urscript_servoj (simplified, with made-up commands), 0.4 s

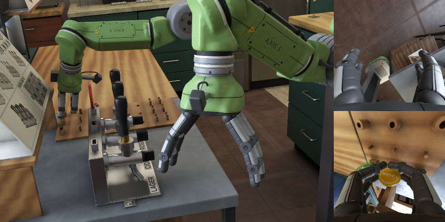R joints 1 40 3 51 131 95 59, 697 -289 60, 24 -34 -91, 0 94 -35, 1, tips 19 -12 140, 18 5 137, -18 34 146, -18 -33 146. L joints 21 -25 64 86 108 154 -123, 422 360 169, 11 16 -98, 84 -54 0, 126, tips 18 74 147, 18 -74 147, -18 -74 147, -18 74 147. Torso joints 808. Base. Camera 565 905 501, -13 -92 -38, -98 17 -7
right: servoj([0.0094, 0.6932, 0.0497, 0.8970, 2.2846, 1.6656, 1.0334])
right: rq_move(253)
right: set_thumb([0.019, -0.012, 0.140])
right: set_index([0.018, 0.005, 0.137])
right: set_middle([-0.018, 0.034, 0.146])
right: set_ring([-0.018, -0.033, 0.146])
left: servoj([0.3697, -0.4342, 1.1120, 1.4950, 1.8831, 2.6827, -2.1380])
left: rq_move(0)
left: set_thumb([0.018, 0.074, 0.147])
left: set_index([0.018, -0.074, 0.147])
left: set_middle([-0.018, -0.074, 0.147])
left: set_ring([-0.018, 0.074, 0.147])
set_torso([0.808])
set_base([0.000, 0.000, 0.0000])

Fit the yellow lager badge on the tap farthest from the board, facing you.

right: rq_move(161)
right: set_thumb([0.019, -0.031, 0.147])
right: set_index([0.018, 0.031, 0.147])
right: set_middle([-0.018, 0.030, 0.147])
right: set_ring([-0.018, -0.029, 0.147])
set_base([0.000, 0.000, 0.0001])
